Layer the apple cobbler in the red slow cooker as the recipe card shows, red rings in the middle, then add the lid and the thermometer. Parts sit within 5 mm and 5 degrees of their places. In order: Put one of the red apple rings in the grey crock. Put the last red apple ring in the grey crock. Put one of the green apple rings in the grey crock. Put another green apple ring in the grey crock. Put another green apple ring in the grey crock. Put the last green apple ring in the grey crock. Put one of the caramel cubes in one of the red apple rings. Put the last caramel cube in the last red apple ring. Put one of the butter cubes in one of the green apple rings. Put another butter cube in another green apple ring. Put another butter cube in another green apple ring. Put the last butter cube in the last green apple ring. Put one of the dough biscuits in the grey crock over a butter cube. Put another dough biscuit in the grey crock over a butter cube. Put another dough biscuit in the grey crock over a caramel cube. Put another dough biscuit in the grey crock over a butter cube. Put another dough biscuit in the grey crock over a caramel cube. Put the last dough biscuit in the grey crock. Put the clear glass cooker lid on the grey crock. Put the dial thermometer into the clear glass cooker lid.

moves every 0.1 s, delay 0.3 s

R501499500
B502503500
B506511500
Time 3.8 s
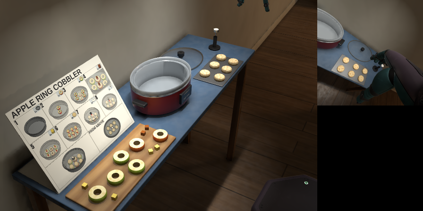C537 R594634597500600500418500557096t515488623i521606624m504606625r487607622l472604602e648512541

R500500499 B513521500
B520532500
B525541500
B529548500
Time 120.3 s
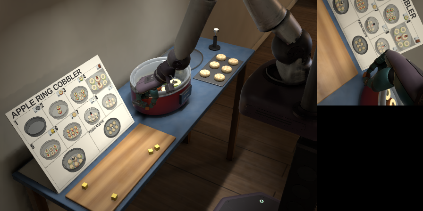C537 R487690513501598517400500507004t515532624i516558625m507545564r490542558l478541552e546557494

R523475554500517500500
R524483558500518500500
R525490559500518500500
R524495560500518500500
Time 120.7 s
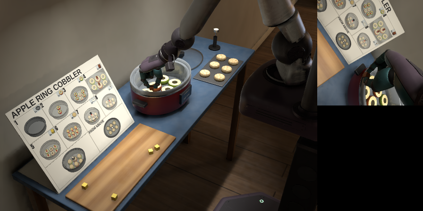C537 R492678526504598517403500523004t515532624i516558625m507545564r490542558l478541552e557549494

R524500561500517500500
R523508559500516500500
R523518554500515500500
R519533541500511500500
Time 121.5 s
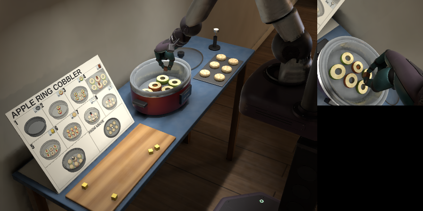C537 R506684558509599514415500553004t515532624i516558625m507545564r490542558l478541552e553554510

R502539500
R502526500
hold
hold
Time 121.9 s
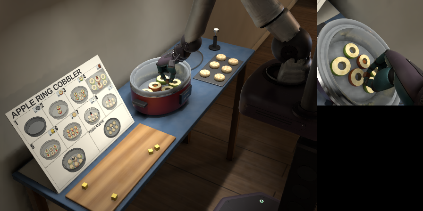C537 R506700560510598514416500554004t515532624i516558625m507545564r490542558l478541552e542565517

hold
hold
hold
R501500500500499500500
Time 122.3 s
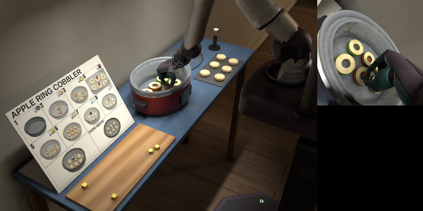C537 R507704560510598514416500554004t515532624i516558625m507545564r490542558l478541552e540568519

R500501500500498500500
R500503500t502508498r500501499
R500504500
R501504500
R501503500
hold
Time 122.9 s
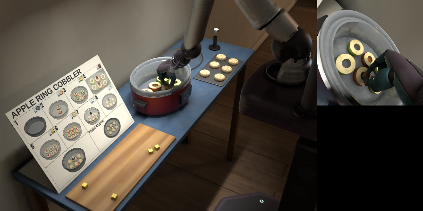C537 R506704560510598515415500553004t515532624i516558625m507545564r490542557l478541552e540568519

R501501500
R501501500
R502502500
R502502500
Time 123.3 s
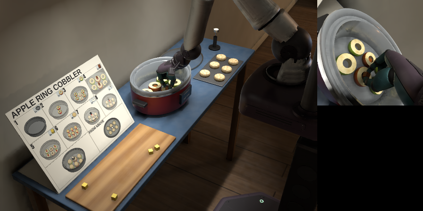C537 R506705560509598515415500553004t516532624i516558625m507545564r490542557l478541552e539569520

R502502500
R501502500
hold
R501499500
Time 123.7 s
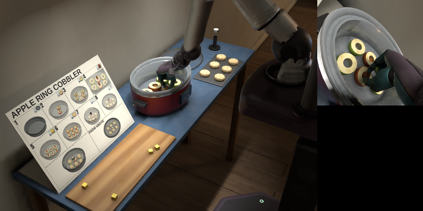C537 R506706560509598515415500553004t516532624i516558625m507545564r490542557l478541552e539570520

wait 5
Rt500504499i500497499
Rt500499500i500499500
Rt500498500i500502500
Rt500496500i500504500
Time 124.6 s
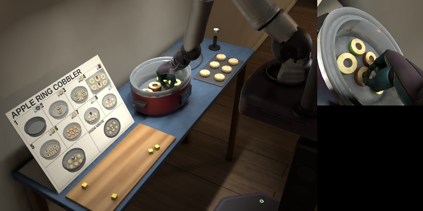C537 R506706560510598515415500553004t516532624i516558625m507545564r490542557l478541552e539570520

Rt500494500i499509500m500500502r500499502l500500502
Rm500498504r500497503l501498503
Rt499498500m500499503r500498506l501498505
Ri500501500m500498505l500499504
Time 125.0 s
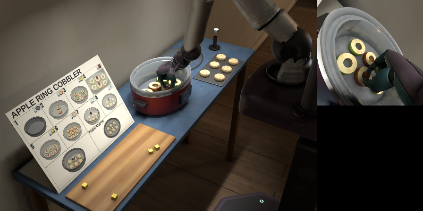C537 R506706560509598515415500553009t516529624i516561625m507545564r490542557l478541552e539570520

Rr500500504l500500503
Rm500499504l500500502
Rr500500502l500500502
Rm500501502r500500502
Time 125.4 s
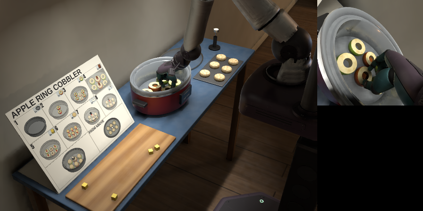C537 R506706560509598515415500553014t515526624i515568626m507542569r490540563l479539557e539570520

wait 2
R501490499m499501502
R501479498
R501464496
R502454494500501500500
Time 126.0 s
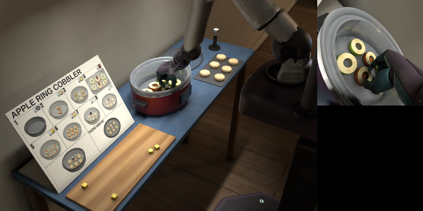C537 R506706560509598515415500553014t515526624i515568626m507543573r490540566l478539559e539569520

R502446492
R501444488500502500500
R498448478500503500500
R497455467500504500500
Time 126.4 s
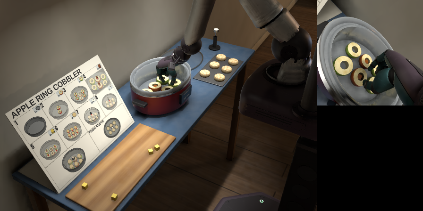C537 R506695559509598515415500553015t515526624i515568626m506543574r490540566l478539559e547560513

R494466456500505500500
R493476449500506500500
R492486445500506500500
R492492441500506500500
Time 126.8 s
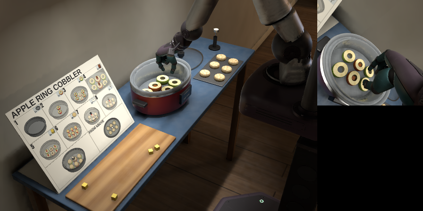C537 R506680552510598515417500556015t515526624i515568626m506543574r490540566l478539559e554551496

R492497438500505500500
R492498435500505500500
R493501434500505501500
R493504434500505501500
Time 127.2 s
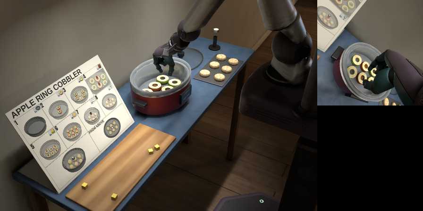C537 R503675535511598514421501561015t515526624i515568626m506543574r490540566l478539559e555554469

R493507436500505501500
R492509439500505500500
R492513441500505500500e529556432
R493518442500505500500e528557440
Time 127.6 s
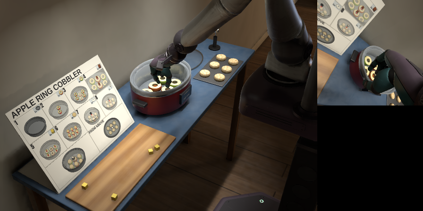C537 R501676514512599513425500566015t515526624i515568626m506543574r490540566l478539559e561565441

R494527447500505500500e522556452
R494536454500504500500
R495544464500504500500
R496550472
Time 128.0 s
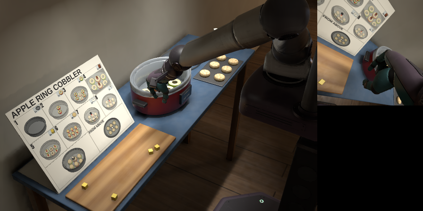C537 R498680496512598512428500570015t515526624i515568626m506543574r490540566l478539559e569582422

R497551480500502500500
R498550486
R498544491499501500500
R499537494
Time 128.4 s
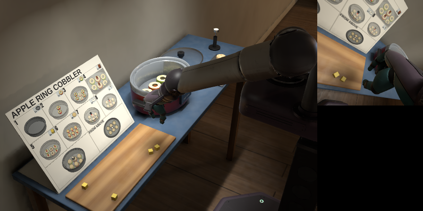C537 R496694484513598512431500573015t515526624i515568626m506543574r490540566l478539559e570597414

R500525497
hold
hold
hold
